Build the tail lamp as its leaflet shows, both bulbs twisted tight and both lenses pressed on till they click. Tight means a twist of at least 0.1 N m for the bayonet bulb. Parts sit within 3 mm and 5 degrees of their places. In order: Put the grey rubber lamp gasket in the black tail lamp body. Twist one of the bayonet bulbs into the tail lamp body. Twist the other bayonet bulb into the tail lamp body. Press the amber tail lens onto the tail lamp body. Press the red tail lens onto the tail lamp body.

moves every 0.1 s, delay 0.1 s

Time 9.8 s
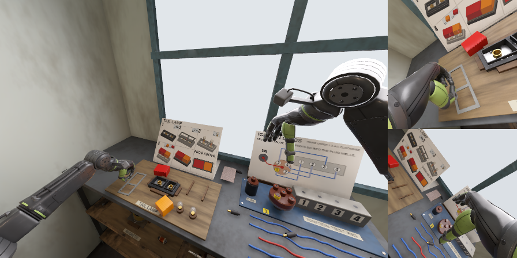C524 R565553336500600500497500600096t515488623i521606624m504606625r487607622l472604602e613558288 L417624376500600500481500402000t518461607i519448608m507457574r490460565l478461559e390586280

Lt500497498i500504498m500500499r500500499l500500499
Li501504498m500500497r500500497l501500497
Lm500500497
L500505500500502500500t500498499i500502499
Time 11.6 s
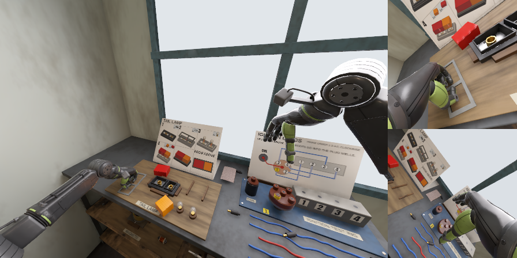C524 R565553336500600500497500600096t515488623i521606624m504606625r487607622l472604602e613558288 L418636376500600500472500404002t517465606i518441608m506457574r490460566l479461559e392590280

Lt500503500i500505500
Lt500502500
Lt501499499i501502498m500500499r500500499
Lt501496499i501503498m500500497r500500497l500500497
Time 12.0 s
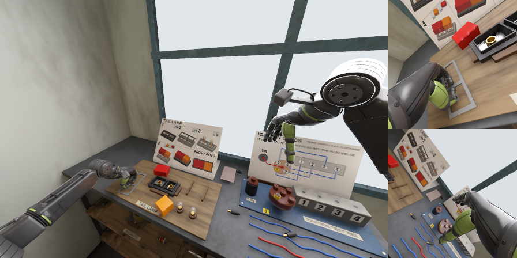C524 R565553336500600500497500600096t515488623i521606624m504606625r487607622l472604602e613558288 L418636376500600500472500404000t517466606i519446608m506457574r490460566l479461559e392590280

hold
Lm500500497r500500497
L501498499m500500497r500500497l501499498
L501496499m500500497l501499498
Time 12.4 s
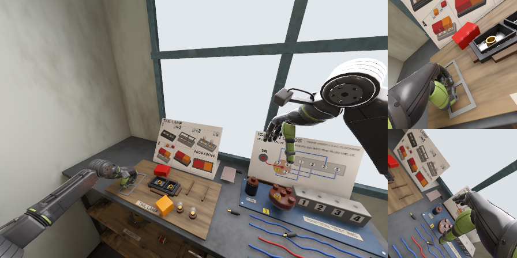C524 R565553336500600500497500600096t515488623i521606624m504606625r487607622l472604602e613558288 L418636376500600500472500404000t518465606i519446608m506456571r490460563l478461557e392590280

L500494499t500496498m500500497r500499498l500499498
L500493499
L500492499
L500490499
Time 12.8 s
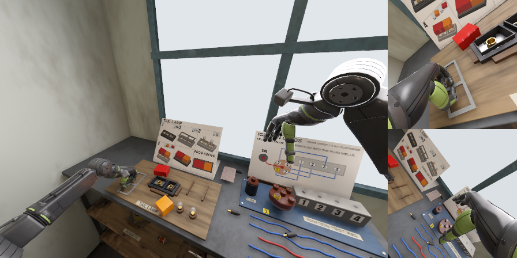C524 R565553336500600500497500600096t515488623i521606624m504606625r487607622l472604602e613558288 L418635376500600500472500404000t517465606i519446608m506456567r490459560l478459554e392589280

L500488498
L500486498
L500484499
L501481499
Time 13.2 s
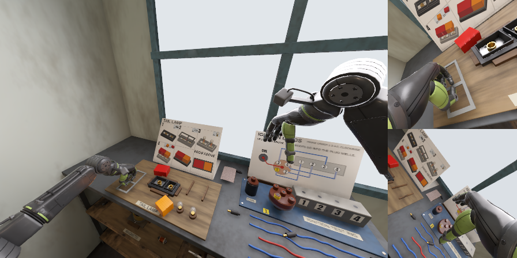C524 R565553336500600500497500600096t515488623i521606624m504606625r487607622l472604602e613558288 L418631376500600500472500404000t517465606i519446608m506456567r490459560l478459554e391588280

L500480499
L500483500
hold
hold
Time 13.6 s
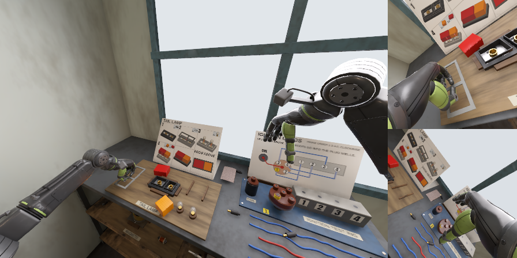C524 R565553336500600500497500600096t515488623i521606624m504606625r487607622l472604602e613558288 L418624376500600500472500404000t517465606i519446608m506456567r490459560l478459554e391585281

L500499499
hold
L504499498500496500500
L510499498500490499500
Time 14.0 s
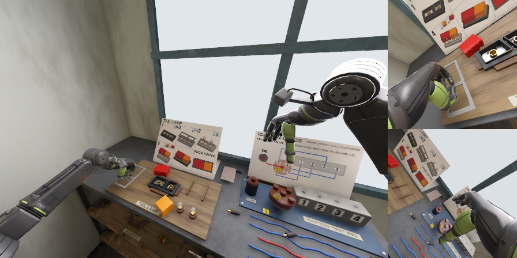C524 R565553336500600500497500600096t515488623i521606624m504606625r487607622l472604602e613558288 L418623376500600500472500404000t517465606i519446608m506456567r490459560l478459554e391585281

L516499497500486499500
L518499496500483500500e503501503
L519499496501482500500
L519498497501482499500
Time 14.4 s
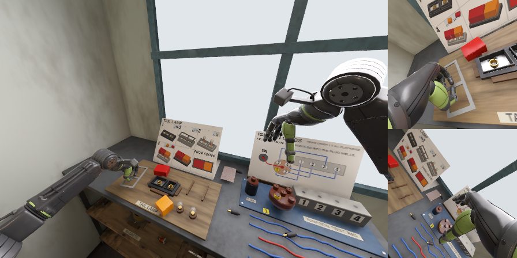C524 R565553336500600500497500600096t515488623i521606624m504606625r487607622l472604602e613558288 L424623375501600500491500400000t517465606i519446608m506456567r490459560l478459554e391586281

L520498497501482499500
L520499497501481499500
L519499497500481500500
L519498496500482500500
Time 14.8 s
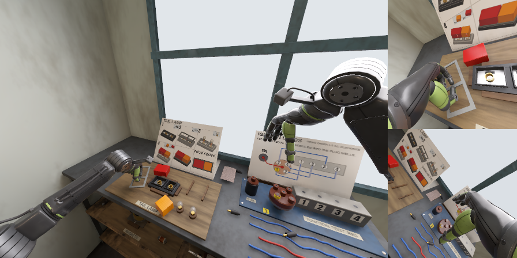C524 R565552336500600500497500600096t515488623i521606624m504606625r487607622l472604602e613558288 L433623374502600502522502402000t517465606i519446608m506456567r490459560l478459554e395588284

L520497496501482499500
L520499496501482499500
L519499496501482500500
L518499497500482500500
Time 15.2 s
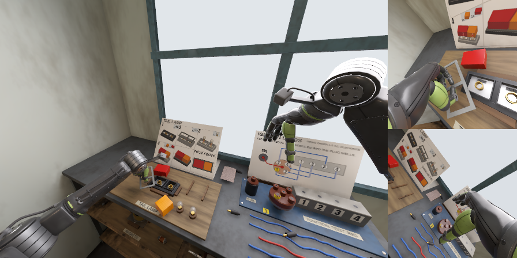C524 R565552336500600500497500600096t515488623i521606624m504606625r487607622l472604602e613558288 L441622373502600504547502412000t517465606i519446608m506456567r490459560l478459554e403590289

L519499497500482499500
L519499497500482499500e525500513
L519499496501482500500e526499513
L518499497501482500500e528499512
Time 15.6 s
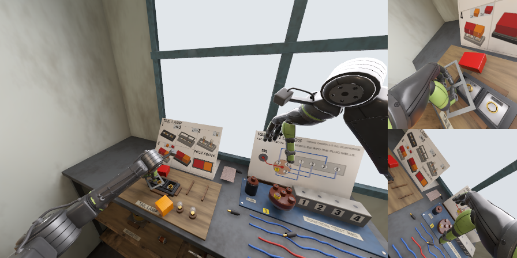C524 R565553336500600500497500600096t515488623i521606624m504606625r487607622l472604602e613558288 L449623372502600505569502428000t517465606i519446608m506456567r490459560l478459554e413592295

L519499497500482499500e530500512
L519499497500482499500e530499511
L519500496501482500500
L519499496501482500500
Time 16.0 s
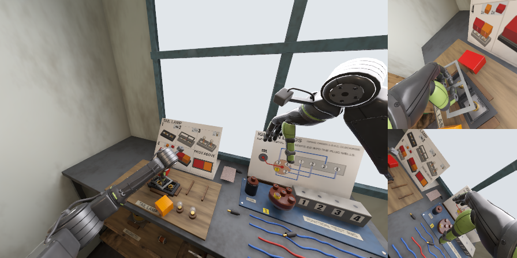C524 R565553336500600500498500600096t515488623i521606624m504606625r487607622l472604602e613558288 L457623372501600506586502449000t517465606i519446608m506456567r490459560l478459554e425591300

L516502497500485499500
L510508498500490499500
L505509499500495500500
L501505499
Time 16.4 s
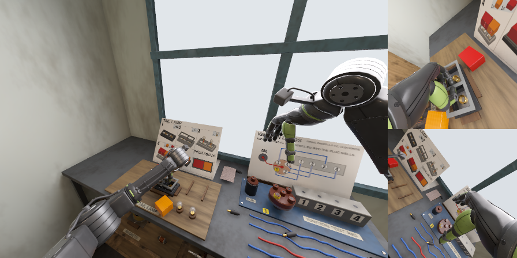C524 R565553336500600500497500600096t515488623i521606624m504606625r487607622l472604602e613558288 L463625371501600507594502466000t517465606i519446608m506456567r490459560l478459554e436592303

hold
hold
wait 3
L498499499
hold
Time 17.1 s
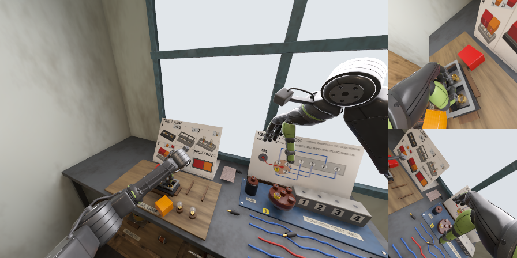C524 R565553336500600500497500600096t515488623i521606624m504606625r487607622l472604602e613558288 L464626371500600506594502466000t517465606i519446608m506456567r490459560l478459554e437592302

hold
L499499499
hold
L499499499501499500500
L499502498503498499500
L499505498504498498500
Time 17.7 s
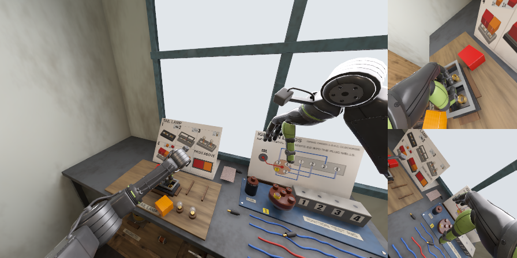C524 R565553336500600500497500600096t515488623i521606624m504606625r487607622l472604602e613558288 L463626371500600507594502467000t517465606i519446608m506456567r490459560l478459554e437592302

L499506498
L499505499502499500500
L499503499t502496498m500499499r499499499
hold
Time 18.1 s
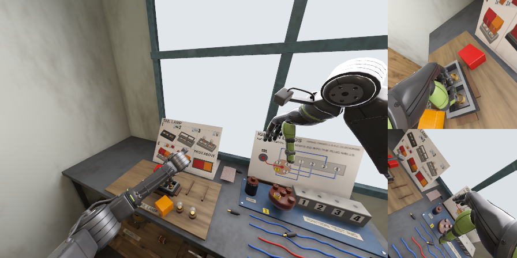C524 R565553336500600500497500600096t515488623i521606624m504606625r487607622l472604602e613558288 L463628371501599511595502469000t517465606i519446608m506456567r490459560l478459554e436595301

L499499499
hold
hold
L500499499499501500500
L500499500498502500500
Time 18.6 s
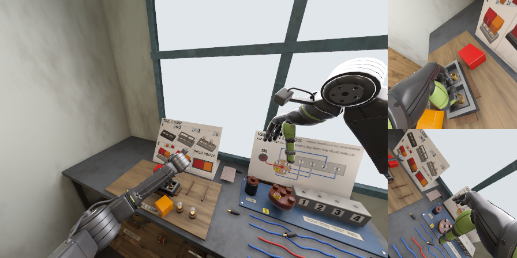C524 R565553336500600500497500600096t515488623i521606624m504606625r487607622l472604602e613558288 L463629371501599511595502469000t518465606i519446608m506455566r490458559l478459554e436595301

L500499500498501500500
L499498499
hold
hold
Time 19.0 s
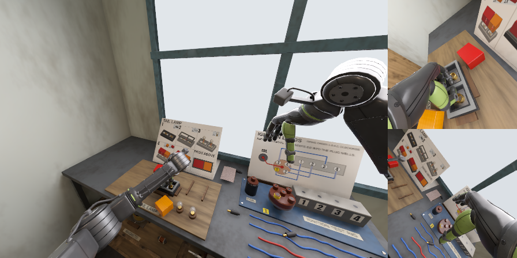C524 R565553336500600500497500600096t515488623i521606624m504606625r487607622l472604602e613558288 L464629371501600509595502468000t518465606i519446608m506455566r490458559l478459554e436594301

L499499499t501497499i500502499
Lt500499500i500501500
Lt500501500i500499500
Lt500504501i500497500
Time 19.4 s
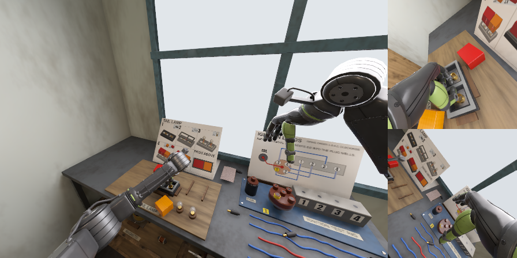C524 R565553336500600500497500600096t515488623i521606624m504606625r487607622l472604602e613558288 L463629371501600509595502468000t518465607i519446609m506455566r490458559l478459554e436594301

Lt500506501i500494500
Lt500503500i499492500m500501504r500501503l500501502
Lt500501499m500501505r500501505l501502503
Lm500500506
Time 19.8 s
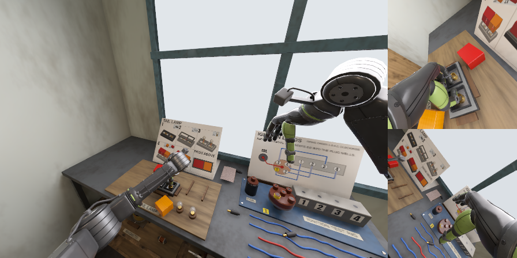C524 R565553336500600500497500600096t515488623i521606624m504606625r487607622l472604602e613558288 L463629371501600509595502468007t518470607i519439608m506456568r490459561l478460555e436594301

Lm500500504r500501503l501501502
Lm500500503r500500502l500500502
Lr500500502
Ll500500501
Ll500500501
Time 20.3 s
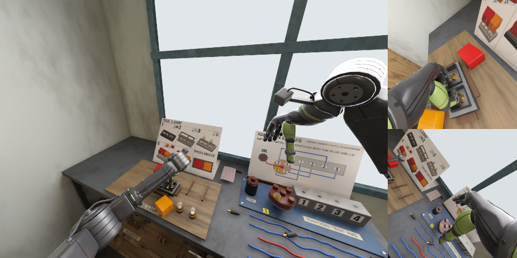C524 R565553336500600500497500600096t515488623i521606624m504606625r487607622l472604602e613558288 L463629371501600509595502468008t517469606i518437608m506457574r490459565l479461559e436594301

L499497499
L499484499
L500469498e491472510
L500464498e485458514
L498469498e487459511
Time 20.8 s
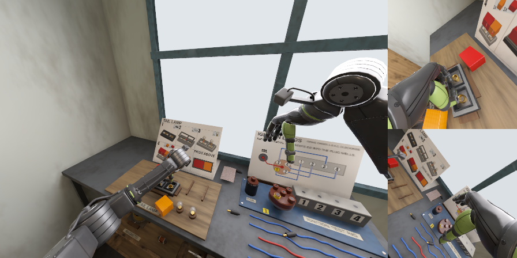C524 R565553336500600500497500600096t515488623i521606624m504606625r487607622l472604602e613558288 L464623371501600509595502468008t517469606i518437608m506457574r490459566l479461559e435589303

L498482498e493476505
L498492499
L499499499
hold
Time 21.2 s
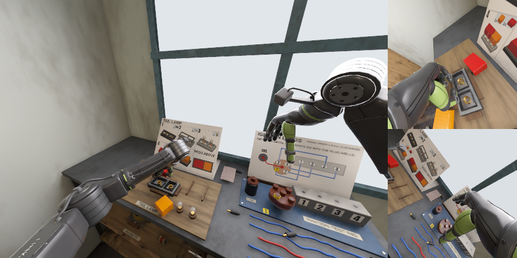C524 R565553336500600500497500600096t515488623i521606624m504606625r487607622l472604602e613558288 L464614370501600509595502468008t517469606i518437608m506457574r490459566l479461559e431578306

hold
Lt500503504i499496505m500500504r500501501
Lt500514514i498483515m499498520r500503512l501501504
Lt501526518i499468516m498478542r499492537l501499526
Lt499534512i501466508m498445544r497456553l497476546
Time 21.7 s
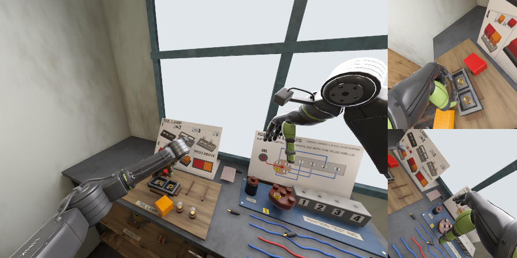C524 R565553336500600500497500600096t515488623i521606624m504606625r487607622l472604602e613558288 L464614371501600509595502468016t518474612i517430617m506457582r490461570l479462561e431578306

Lt499528503i502478500m499448527r498439540l492441538
Lt497515498i504491498m500466507r499450515l492439514
Lt498506498m500483499l497465497
Lr500488498l500488495
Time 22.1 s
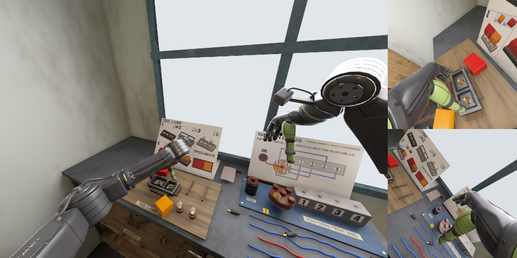C524 R565552336500600500497500600096t515488623i521606624m504606625r487607622l472604602e613558288 L464614371501600509595502468096t516510624i519395624m504403626r487406624l472410609e431578306

Lm500495500l500494497
Lr500495499
hold
L503499495500504500500t500483502i500509500m500512500r500512500l501509505
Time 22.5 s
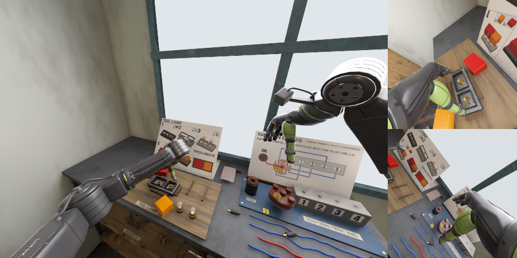C524 R565553336500600500497500600096t515488623i521606624m504606625r487607622l472604602e613558288 L464614371501600509595502468096t515512623i521398625m504393625r487394622l472397603e431578306

L511499487500511500500r500512500e493499499
L517499482499516501500t500486501i500510500m500511500r500511500l501510505e490495499
L519498480499518501500t500490500i501509500m500512500r500511500l500512502e490492500
L519499480499518501500t500489500i501510500m500512500r500512500l500511501e491490500
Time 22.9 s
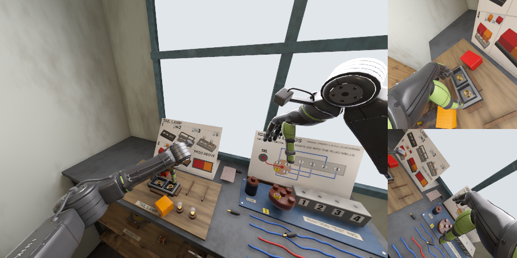C524 R565553336500600500497500600096t515488623i521606624m504606625r487607622l472604602e613558288 L468614366502600509589502455074t515496625i520408626m504405625r487406622l473407608e428578306

L518499482498518501500t500488500i500509500m500512500r500511500l500512500e492488500
L518499482498518501500t500490500i500510500m500512500r500512500l500505500e494487500
L518499479498517501500t500502500i500503500m500504500r500505500l500501500e493486500
L519499478499517500500t500497499i500503499m500502499r500506500l500503500e495485501
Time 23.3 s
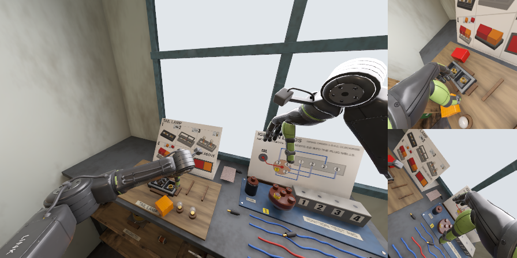C524 R565553336500600500497500600096t515488623i521606624m504606625r487607622l472604602e613558288 L475614360501600506576503435050t515484625i521419626m504419626r488419622l473421609e425573306

L518500479499518500500i500505500m500504500e497489501
L518498480498518501500t500497500i500504500m500502500e498493500
L518498481498518501500t500496500i500504500m500502500e500497500
L520499481499518501500t500499500e502499501
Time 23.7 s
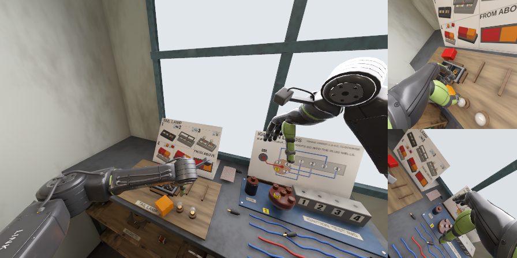C524 R565553336500600500497500600096t515488623i521606624m504606625r487607622l472604602e613558288 L485614350501600504554502416040t515480624i521426626m504425625r488426622l473424609e423568306

L519501480499518501500t500495499i500504499m500502500e502500501
L520499480499518501500t500501500i500501500
L519499480499517501500t500501500i500499500
L516504482498515500500
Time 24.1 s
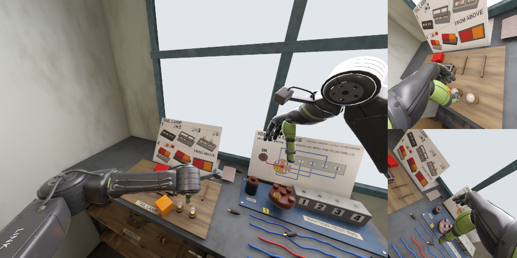C524 R565552336500600500498500600096t515488623i521606624m504606625r487607622l472604602e613557288 L494614342500600502529502404034t515477624i521429625m504427625r488427622l473425609e424567306

L512509487498512500500
L507510492499507500500
hold
hold
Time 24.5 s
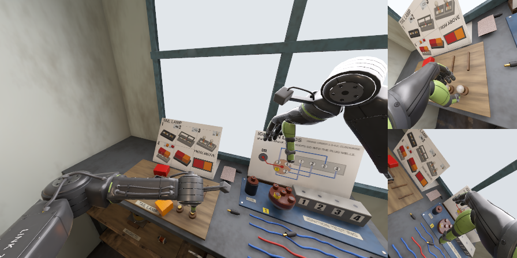C524 R565552336500600500497500600096t515488623i521606624m504606625r487607622l472604602e613557288 L499617336500600500513500401036t515479624i521427625m504427625r488427622l473425609e425569307

hold
L499507499
L499515498
L500517498
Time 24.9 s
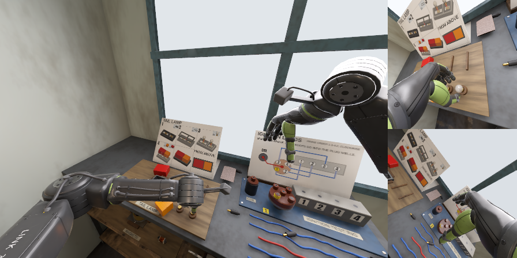C524 R565552336500600500497500600096t515488623i521606624m504606625r487607622l472604602e613557288 L500619336500600500512500401036t515479624i521427625m504427625r488427622l473425609e425570306

L500513499
L500508499
L499502499
hold
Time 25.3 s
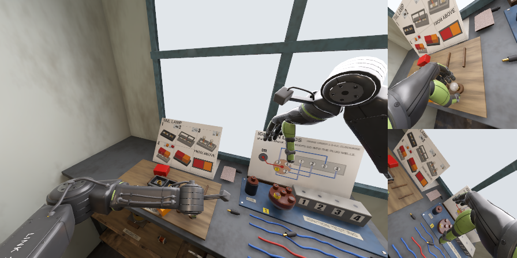C524 R565552336500600500497500600096t515488623i521606624m504606625r487607622l472604602e613557288 L500625336500600500512500401036t515479624i521427625m504427625r488427622l473425609e426573306

hold
Lt500496500i500505500m500505500r500506500l500505500
hold
Lt500496500i500505500m500505500r500506500l500505500
Lt500497500i500505500m500505500r500506500l500505500
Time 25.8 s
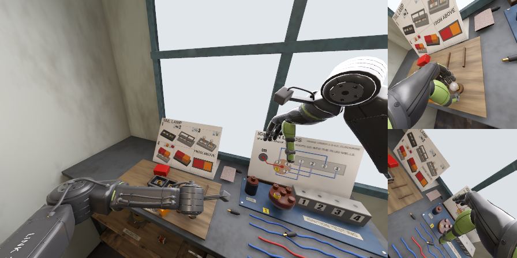C524 R565552336500600500497500600096t515488623i521606624m504606625r487607622l472604602e613557288 L500625336500600500512500401032t515477624i521430625m504430625r488430622l473427609e425573306

Lt500497500i500505500m500505500r500506500l500505500
Lt500497500i500505500m500505500r500506500l500505500
Lt500496500i500505500m500505500r500506500l500505500
Lt500501500i500501500m500502500r500506500l500505500
